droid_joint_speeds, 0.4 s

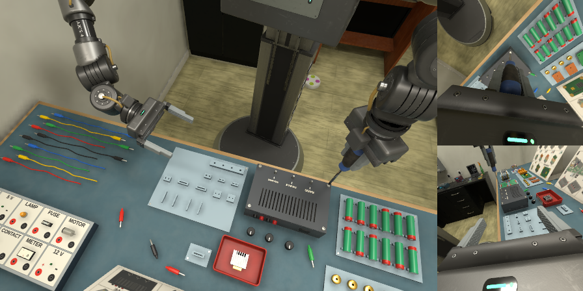R joints 80 40 -121 91 10 40 -114, 512 -85 167, -11 96 -25, 99 12 0, 110. L joints 119 48 -122 134 -70 7 127, 397 316 221, 0 0 -100, 70 71 0, 29. Torso joints 779. Base. Camera 777 200 719, -45 -28 -85, -50 86 -2

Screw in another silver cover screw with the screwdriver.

[0.00, 0.00, 0.00, 0.00, 0.00, 0.00, 0.00, 0.00, -0.04, -0.01, -0.01, -0.01, 0.01, -0.05, -0.02, 1.00, 0.000, 0.000, 0.000, 0.000]
